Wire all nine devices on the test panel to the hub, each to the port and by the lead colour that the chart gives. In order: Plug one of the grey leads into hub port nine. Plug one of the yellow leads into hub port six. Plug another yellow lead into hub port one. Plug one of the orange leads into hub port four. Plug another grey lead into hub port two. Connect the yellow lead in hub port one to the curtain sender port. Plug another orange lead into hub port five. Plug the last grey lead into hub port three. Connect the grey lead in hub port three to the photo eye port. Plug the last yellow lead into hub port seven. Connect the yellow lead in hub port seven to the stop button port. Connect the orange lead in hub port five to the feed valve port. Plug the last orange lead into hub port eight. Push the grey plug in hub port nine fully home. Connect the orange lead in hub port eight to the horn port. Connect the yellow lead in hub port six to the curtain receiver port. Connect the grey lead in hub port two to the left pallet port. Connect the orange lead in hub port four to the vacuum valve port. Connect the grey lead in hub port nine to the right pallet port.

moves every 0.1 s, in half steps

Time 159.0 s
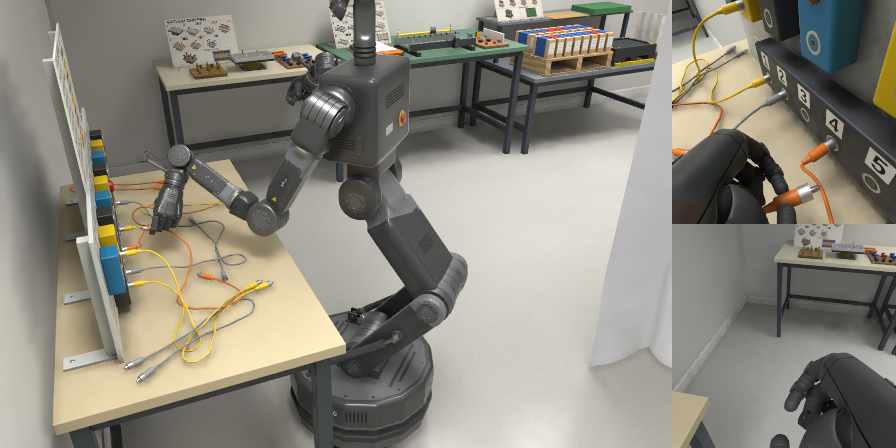C529 R451663773446583486475499597012t517528606i517566608m506544574r490540566l479539560e552654783 L366704610455589498482493598002t517466607i519444609m507455563r490457555l478458551e448692608

B531463540
B537456547
B540453550
B540452550
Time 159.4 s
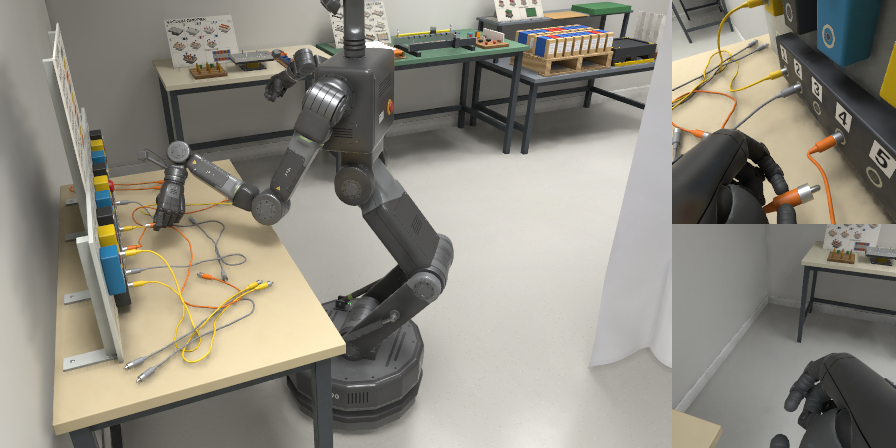C529 R429664788449583478462500592012t517528606i517566608m506544574r490540566l479539560e530654808 L367704615456589491469494595002t517466607i519444609m507455563r490457555l478458551e449692622

B538455548
B532462541
B524472531
B515483519
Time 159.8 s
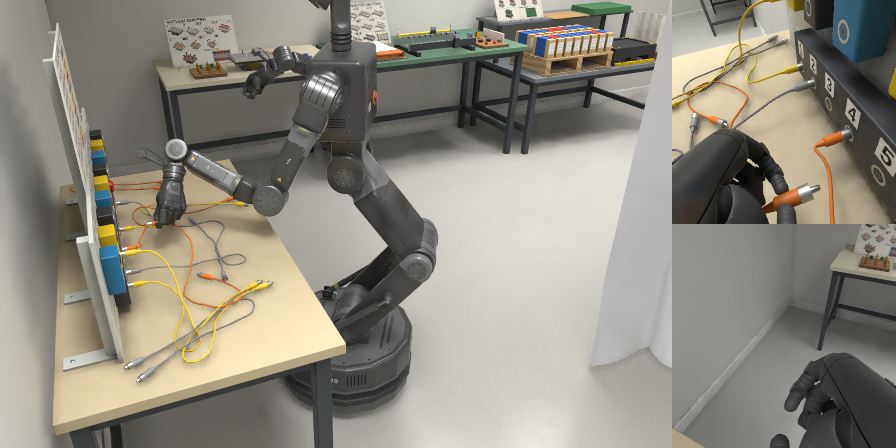C529 R410664796452583473452501588012t517528606i517566608m506544574r490540566l479539560e506654829 L367704617457589486458494591002t517466607i519444609m507455563r490457555l478458551e448692634

hold
hold
hold
hold
